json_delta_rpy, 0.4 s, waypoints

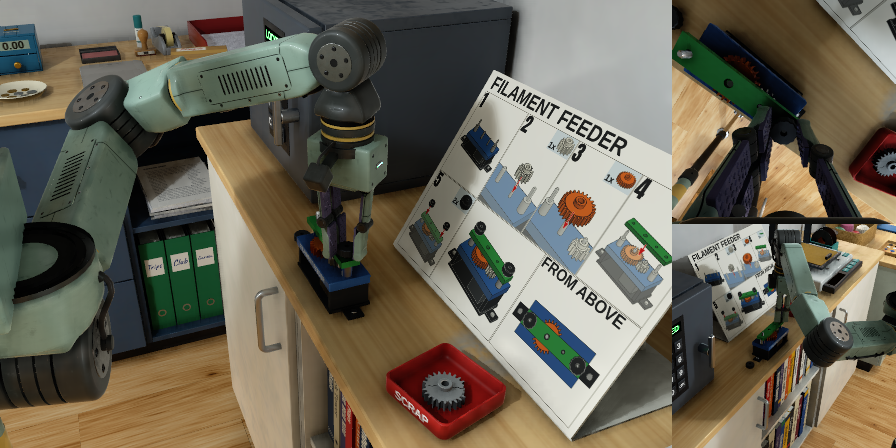R 584 118 960, 1 1 -100, 68 -74 0, 24. Base. Camera 340 -564 1405, 27 82 -50, 95 -32 0

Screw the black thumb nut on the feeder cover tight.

{"arm": {"position": {"x": -0.3, "y": 0.6, "z": 0.1}, "rotation": {"roll": 0.0, "pitch": 0.0, "yaw": -3.5}, "grip": 0.00}, "base": {"forward": 0.0, "left": -0.3, "turn_left": 0.0}}
